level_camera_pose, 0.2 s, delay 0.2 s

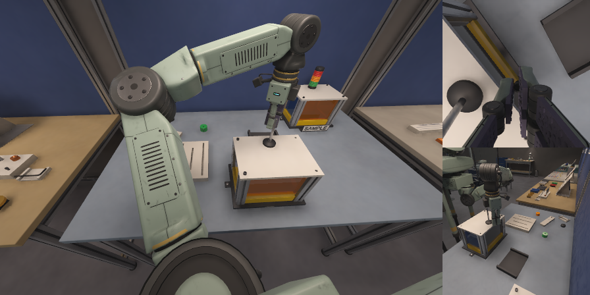R 171 297 420, 0 100 1, 52 0 85, 5. Base. Camera 501, 0 70 71, 100 0 0
R543574355500600501552500585005 B500500500

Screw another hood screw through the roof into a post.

R562574347500600500513500599003
